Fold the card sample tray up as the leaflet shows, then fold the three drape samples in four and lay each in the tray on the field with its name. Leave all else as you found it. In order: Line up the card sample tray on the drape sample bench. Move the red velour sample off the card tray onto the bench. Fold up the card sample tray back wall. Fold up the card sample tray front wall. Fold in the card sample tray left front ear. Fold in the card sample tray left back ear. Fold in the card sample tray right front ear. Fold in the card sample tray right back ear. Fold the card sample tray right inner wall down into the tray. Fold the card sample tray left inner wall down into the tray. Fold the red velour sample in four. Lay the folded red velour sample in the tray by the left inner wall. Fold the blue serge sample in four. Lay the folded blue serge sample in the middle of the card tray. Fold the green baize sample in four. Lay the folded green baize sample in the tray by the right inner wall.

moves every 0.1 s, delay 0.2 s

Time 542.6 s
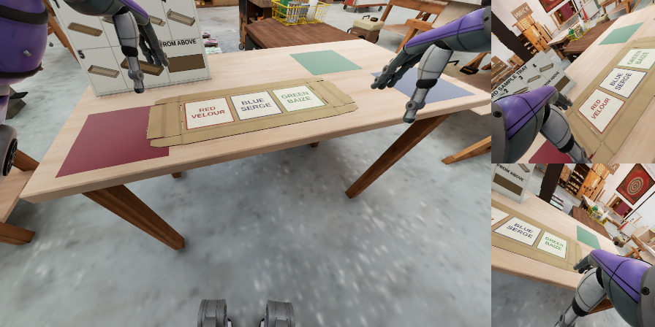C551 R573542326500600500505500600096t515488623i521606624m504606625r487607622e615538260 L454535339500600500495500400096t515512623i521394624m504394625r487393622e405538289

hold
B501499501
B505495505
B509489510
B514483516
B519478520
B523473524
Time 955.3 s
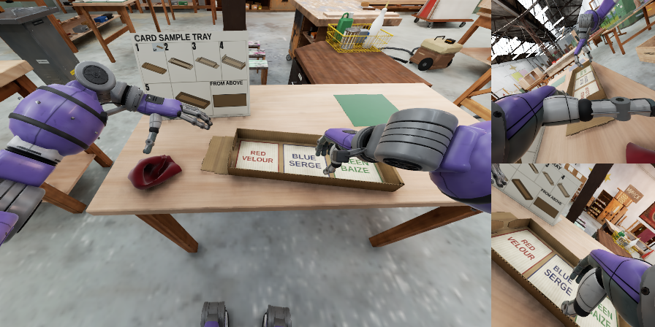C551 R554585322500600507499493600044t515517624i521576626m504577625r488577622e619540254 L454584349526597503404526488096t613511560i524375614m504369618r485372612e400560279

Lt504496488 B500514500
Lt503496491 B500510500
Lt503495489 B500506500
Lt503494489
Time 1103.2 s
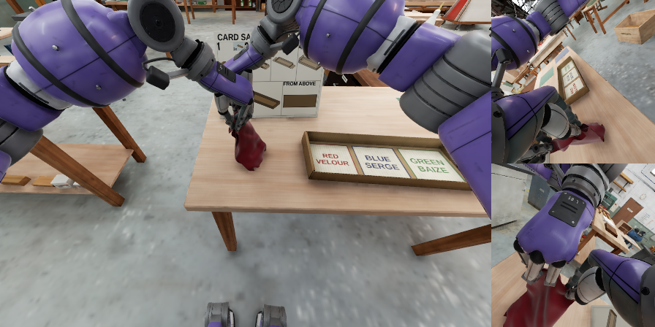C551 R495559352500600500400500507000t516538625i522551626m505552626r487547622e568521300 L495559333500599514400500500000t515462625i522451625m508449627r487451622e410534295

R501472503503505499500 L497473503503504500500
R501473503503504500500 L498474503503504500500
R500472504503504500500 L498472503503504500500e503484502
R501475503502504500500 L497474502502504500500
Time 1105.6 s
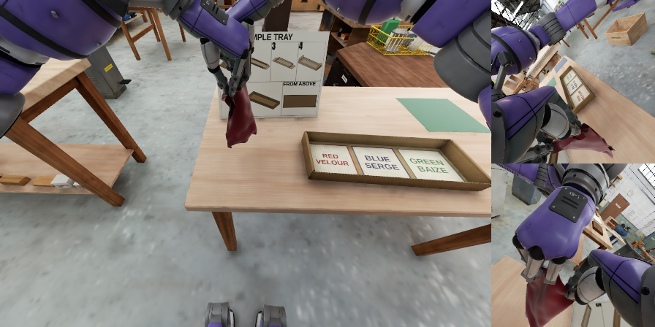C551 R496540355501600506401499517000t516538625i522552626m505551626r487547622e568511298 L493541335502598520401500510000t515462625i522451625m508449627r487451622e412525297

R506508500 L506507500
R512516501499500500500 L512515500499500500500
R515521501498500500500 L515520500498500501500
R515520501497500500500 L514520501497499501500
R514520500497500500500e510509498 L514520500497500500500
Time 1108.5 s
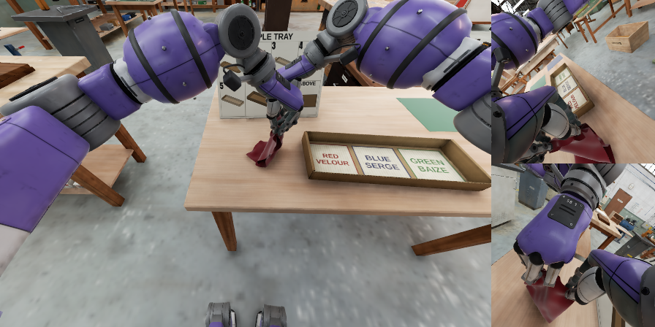C551 R525568354499600493401500517000t516538625i522551626m505551626r487547622e586527293 L523568334500600507401499510000t515462625i522451625m508449627r487452622e434537305

B500487500
B500481500
B500475500
B500470500
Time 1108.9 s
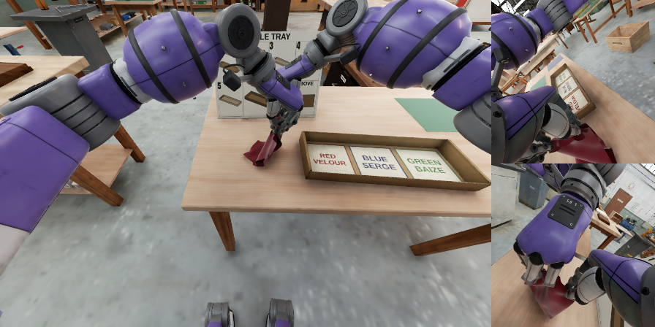C551 R525568354499600493401500517000t516538625i522551626m505551626r487547622e586527293 L523568334500600507401500510000t515462625i522451625m508449627r487452622e435537305

B500467500
B500465500
B500463501
B500463501
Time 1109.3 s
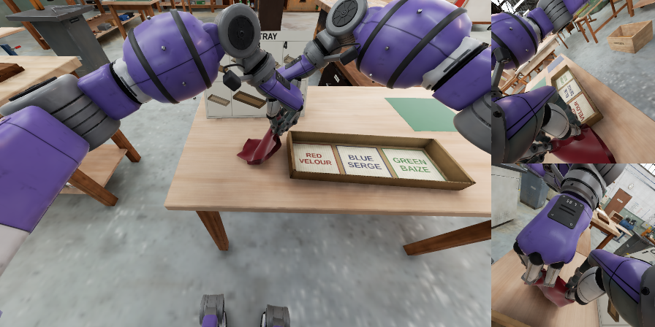C551 R525568354499600493401500517000t516538625i522551626m505551626r487547622e586527293 L523568334500600507401500510000t515462625i522451625m508449627r487452622e434537305

B500464500
B500465500
B500467500
B500471500
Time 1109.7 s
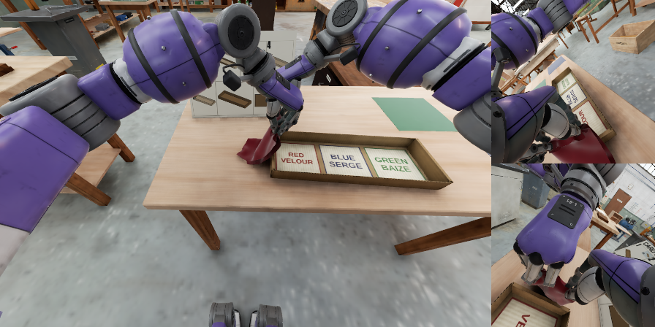C551 R525568354499600493401500517000t516538625i522551626m505551626r487547622e584527293 L523568334500600507401499510000t515462625i522451625m508449627r487452622e432537305

B500476500
B500481500
B500486500
B500492500
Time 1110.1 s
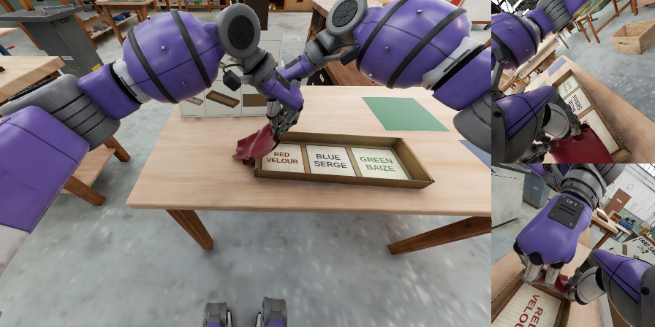C551 R525568354498600493401500517000t516538625i522551626m505551626r487547622e585527293 L523568334500600507401499510000t515462625i522451625m508449627r487452622e433537305

hold
hold
hold
hold
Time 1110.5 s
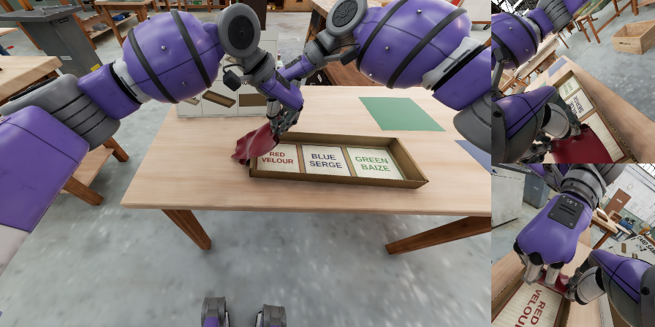C551 R525568354499600493401500517000t516538625i522551626m505551626r487547622e586527293 L523568334500600507401499510000t515462625i522451625m508449627r487452622e434537305

hold
hold
hold
R507505497 L507504496
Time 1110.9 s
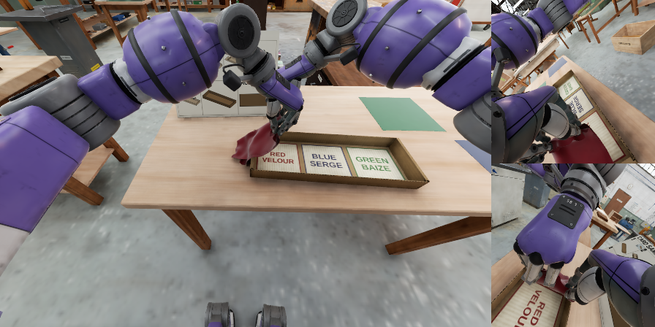C551 R525568354499600493401500517000t516538625i522551626m505551626r487547622e586527293 L523568334500600507401500510000t515462625i522451625m508449627r487452622e434537305

R515510495 L515509493
R519513493 L520512491
R518512493500499500500 L519513491
R517513492 L518513490499499500500
R517512492 L517512490
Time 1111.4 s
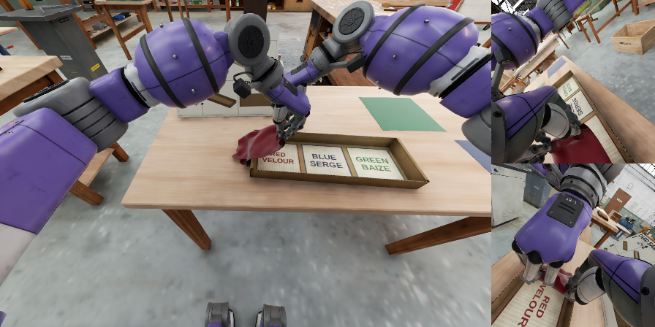C551 R530571352499600493401500517000t516538625i522551626m505551626r487547622e590529290 L528571332500600507401500510000t515462625i522451625m508449627r487452622e437538306

R516510494 L516510493
R514509496 L514509496
R513508498 L513508498
R513508498 L513508498
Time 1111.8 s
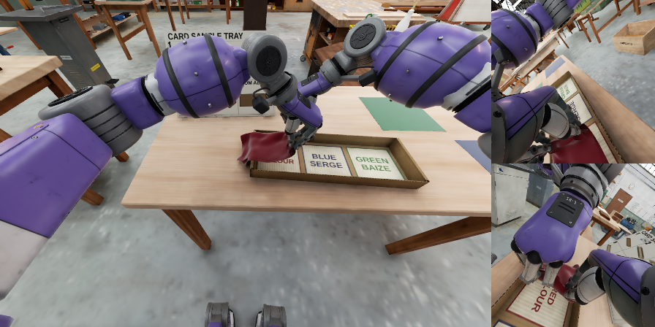C551 R537576348499600493401500516000t516538625i522551626m505551626r487547622e596533286 L535576328500600507400499509000t515462625i522451625m508449627r487452622e444541306

R513508498 L514508497
R513507498 L514508497
R513507499e506499495 L513508498
R513507499 L513508498e510501500
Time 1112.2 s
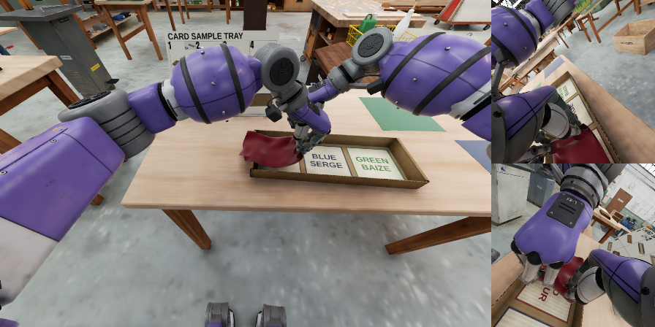C551 R543580347499600493401500516000t516538625i522551626m505551626r487547622e599535283 L541579327500600506400499509000t515462625i522451625m508449627r487452622e449543306

R508504500 L508505499
L503501499
hold
hold
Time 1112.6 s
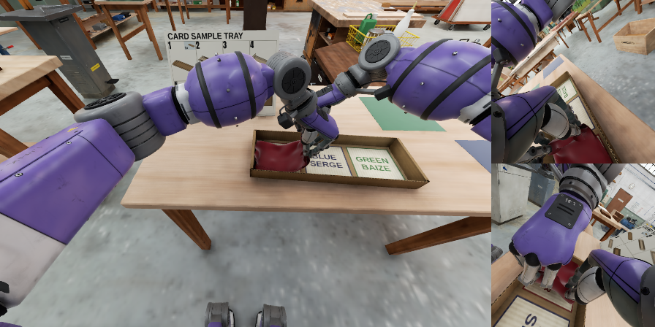C551 R547582347499600493401500516000t516538625i522551626m505551626r487547622e600534282 L545582326500600507400499509000t515462625i522451625m508449627r487452622e452543306

R508503500 L507502500
R516505500 L515505500
R520507500 L520506500
R519506500 L519506500
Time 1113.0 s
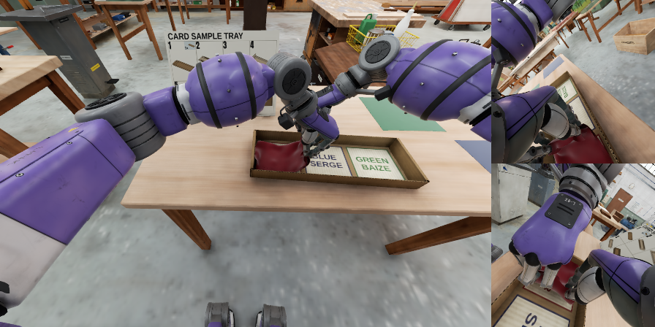C551 R549582347499600493401500516000t516538625i522551626m505551626r487547622e601535281 L547582327500600507400500509000t515462625i522451625m508449627r487452622e455543306

R519506500 L518506500
R517506500 L517506500
R511504500 L512504499
hold
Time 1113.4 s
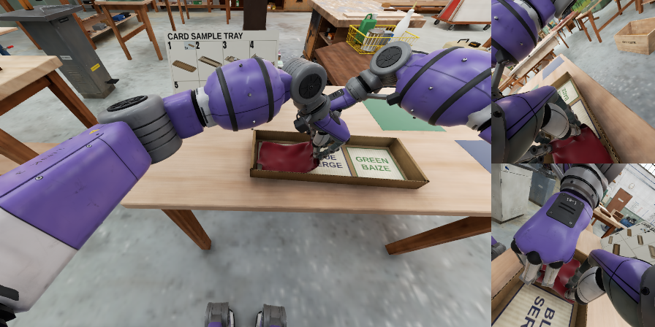C551 R557585347499600493401500516000t516538625i522551626m505551626r487547622e603536279 L554585327500600506400500509000t515462625i522451625m508449627r487452622e462544305

hold
hold
R491494503 L491495503
R483489506 L483490505
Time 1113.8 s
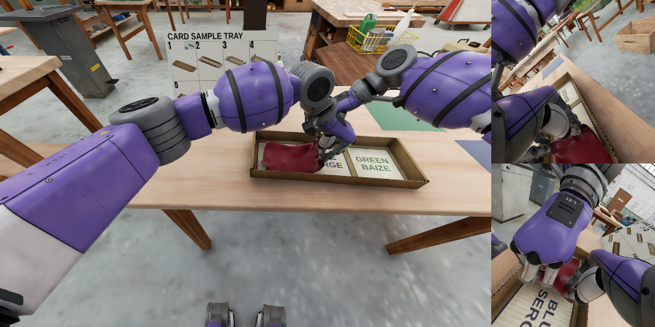C551 R558586347499600493401500516000t516538625i522551626m505551626r487547622e603536279 L557585326500600507400500509000t515462625i522451625m508449627r487452622e463544305

R477489507 L477489506
R476493507 L476493505e477496502
R476500507 L476500505
R478506506 L478506505
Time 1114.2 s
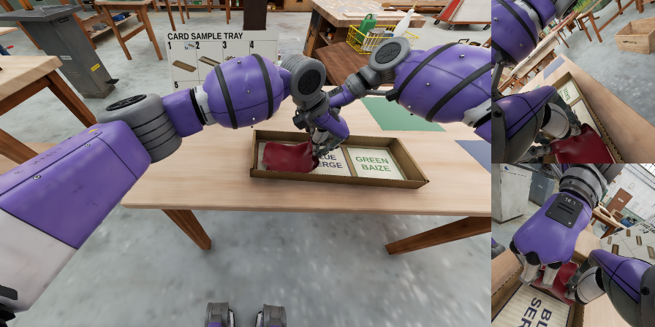C551 R551582349499600493401500516000t516538625i522551626m505551626r487547622e599535283 L550582328500600507400500509000t515462625i522451625m508449627r487452622e455543306

R479511505501500502500e490503507 L478511505500500502500
R480513505501500504500e492506505 L478514504500500504500
R481516504501500505500 L479516503500500505500
R481519503501500505500 L480518503500500505500
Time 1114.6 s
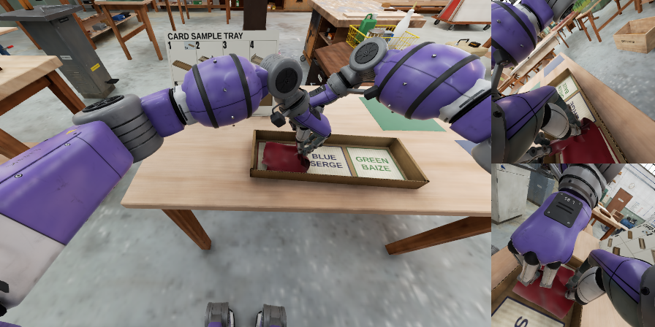C551 R542585351497600493401498516000t516538625i522551626m505551626r487547622e595537286 L540585331499600507400498510000t515462625i522451625m508449627r487452622e448545306

R481516505501500505500 L481517503501500505500
R481516505501500505500 L481517502500500505500
R482515503501500505500 L482515502500500505500
R485512502501500504500 L485512501500500505500
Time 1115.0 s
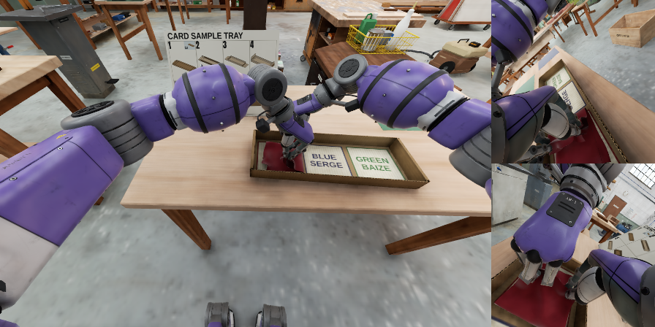C551 R535591353491599494402492516000t516538625i522551626m505551626r487547622e592541288 L533591332493599508401492510000t515462625i522451625m508449627r487451622e445546305

R492507501501500503500 L491508500
hold
hold
hold
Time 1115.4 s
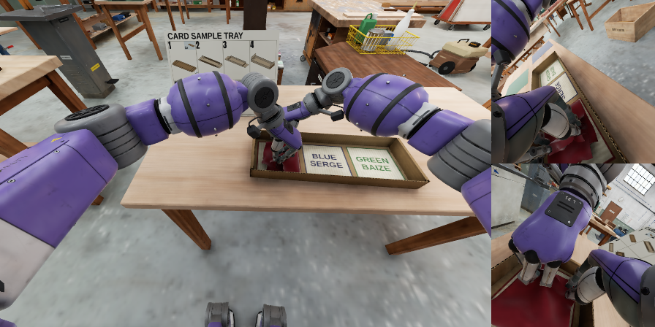C551 R528596353485599495402486516000t516538625i522551626m505551626r487547622e589545288 L526596333487599508401486510000t515462625i522451625m508449627r487451622e442547304

R498502500 L497502500500499501500
R494504500 L494504500
R493505501500500501500 L492505500500500501500
R494505501 L492504500500500501500
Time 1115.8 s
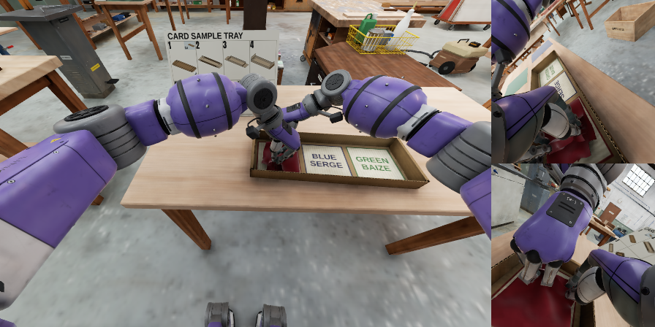C551 R527597353485599496402486516000t516538625i522551626m505551626r487547622e588546289 L525597333486599508401485509000t515462625i522451625m508449627r487451622e441547304

R496503501 L495503500500500501500
hold
R500500500
hold
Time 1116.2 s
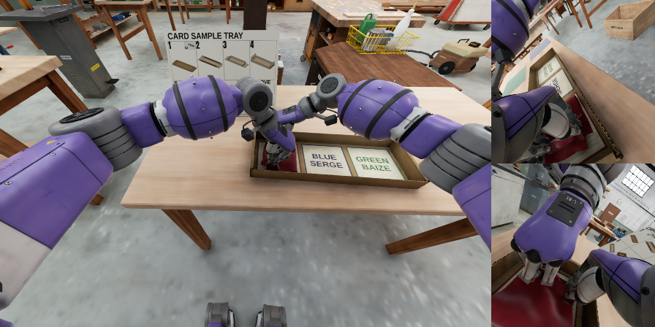C551 R525598354484599495402485516000t516538625i522551626m505551626r487547622e587547289 L523598333485599508402484509000t515462625i522451625m508449627r487451622e440548304

R500500500501500501500
R498499500t501524489i497487494m500496496r500505500 L498499500500500501500t503474488i498510495m496507495r500497500e499494501
R496498500501500502500t500504497i499503499m499507499r500510500 L496498500500500502500t501495496i499495499m496495498r500486501
R495496500500500503500t499490500i500513500m500511500r499522502 L495496500501500504500t501510499i499486501m498486499r500484500
R495497500500500504500t500486500i501514499m500514500r500516501 L495497500501500504500t502514500i500483500m500488500r501489499
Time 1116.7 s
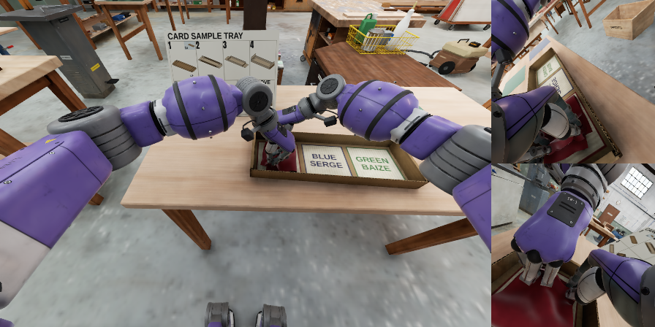C551 R524598354482598497403483516000t515539624i520554626m504554625r487552622e587547289 L522598333484598508402483510000t514461624i521448626m504447626r487446623e439546304

R495494500t499486501i500513499m500511500r500509499 L496494501500500503500t501514501i500486500m500488500r501492499
R495492500t500494500i500505499m500505500 L495492500t500506500i500494499m499495499
R496485502500500499500i500501500 L496485499500500498500i500499500r500497500
R496479503500500496500e498483506 L496478498500500496500i500501500
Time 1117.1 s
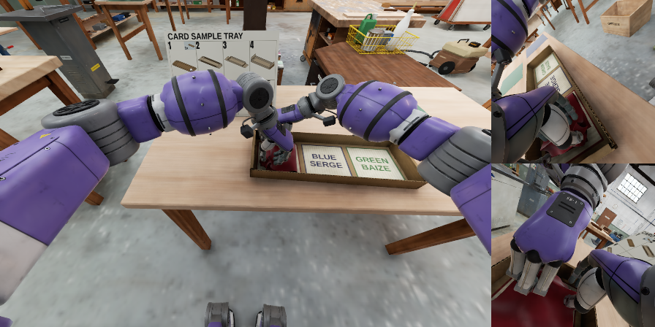C551 R522596354479598497403480516027t515526624i521568625m504568625r487567622e587548289 L520596333480598509403479510026t516474624i521432625m504434625r488434622e439545305

R496469503499500493500e497474508 L497469497499500493500
R497463503498500492500t500501500e494471509 L497463496499500491500
R499461503498500491500 L499462496499500491500
R500465502499500491500 L500467497499500492500
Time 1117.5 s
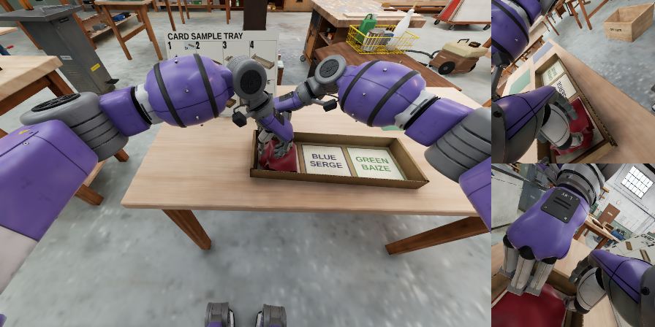C551 R521584355487599495402488516027t515526624i521568625m504568625r487567621e586538292 L519584332489599508401488510027t515474624i521433625m504433625r488432622e433541304

R500478501499500494500 L501479499499500494500
hold
hold
R500500501
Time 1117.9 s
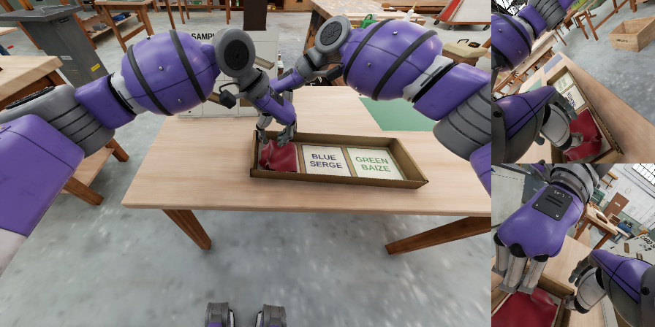C551 R521575356496600494401497516026t515526624i521568625m504568625r487567621e584532294 L519575331497600507401496510027t515474624i521433625m504433625r488432622e431539304

hold
hold
hold
hold
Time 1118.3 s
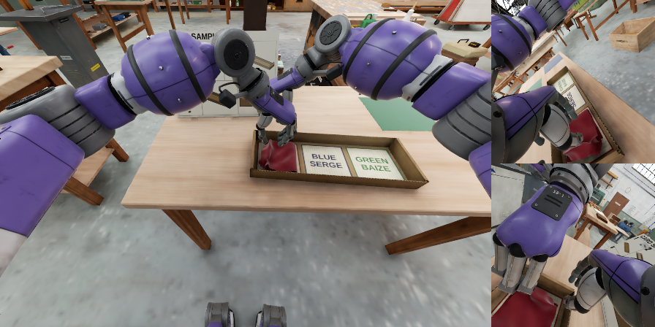C551 R521575356495600494401497516026t515526624i521568625m504568625r487567621e583532294 L519575331497600507401496510027t515474624i521433625m504433625r488432622e431540304

R505512496501500499500t500504500i500496500m500496500r500495500 L504512501499500499500t500496500i500504500m500504500r500506500
R509524492502500498500 L509524502498500498500t500491500
R512530491502500497500i500495500m500496500r500495500 L512531502497499498500i500505500m500504500r500506500
R513530492502500497500t500503500i500495500m500496500r500495500e513509492 L512531502498500498500t500497500i500505500m500504500r500505500
R515534494t500503500i500495500m500496500e511512492 L514535500499500499500t500498500i500505500m500504500
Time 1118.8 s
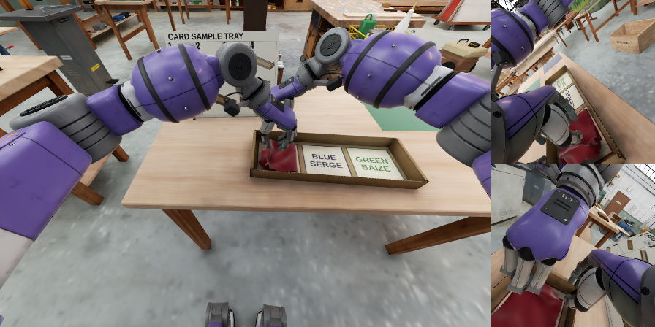C551 R524583353498600496401499516019t515530624i521564625m504564625r487563621e587535292 L522582332499600504400499509016t515467624i521437625m504437625r488438622e433544303

R515538496t500503500i500496500m500496500e507516493 L515538499m500504500
R512534499t499503500 L513534499t500494499i500503499m501500500
R506525500t500505499i500497499 L507524499t499500500i500501500m500501500
R502513500t500501500i500499500 L502513499t500497499i500503499m500501500
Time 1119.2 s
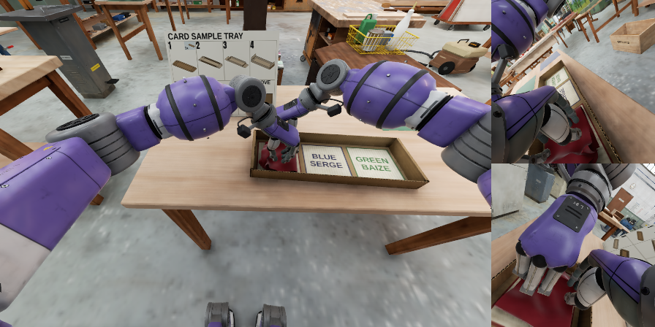C551 R530597352500600497401500516010t515533624i521558625m504559625r487559621e590541289 L528597331500600503400499509008t516465624i521442625m504441625r488441622e438552302

R500504499t500503499i500498499m500499499r500496500 Lt501491497i500506498m500503499
Rt501508498i500495499m500497499r500494500 Lt500500501i501500500m500499500
Rt500499500i500501500m500500501r500499500 Lt500497499i500501500m500501500
Rt500502499i500499499m500499500r501498500 Lt499506502i500496502m500500501
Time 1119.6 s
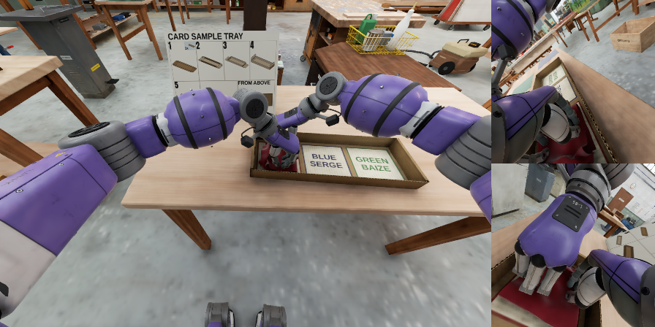C551 R530600351500600497401500516003t515538623i521555624m504558624r487555622e590543289 L529600331500600503400500509000t516459622i521446624m504442624r488441622e439554302

Rt499495502i500504501m500501501r500504500 Li500497501
L499500500
hold
hold
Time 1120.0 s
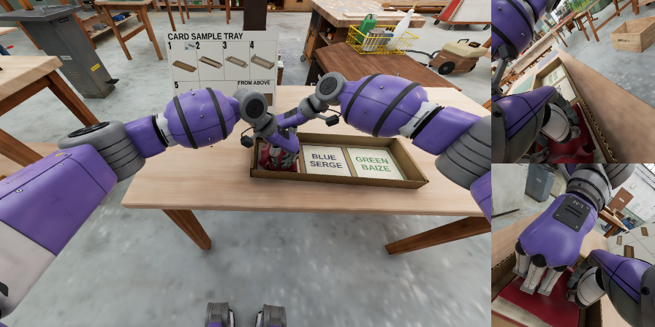C551 R530600351500600497401500516005t515537624i521557625m504558625r487556622e590543289 L529600331500600503400500509007t515464624i521442625m504442625r488441622e439553302

hold
R495504501t500495500i500505500m500505500r500506500 L494504501t500505500i500495500m500494500r500494500
R490508502t500490500i500511500m500511500r501509500 L489508502t500511500i500489500m500489500r500489500e491501498
R488507502t500485500i500515500m500516500r501514500 L488507502t500516500i500485500m500484500r500490499
R490503502t500485500i500516500m500517500 L490502501t500514500i500486500m500486500r500487500
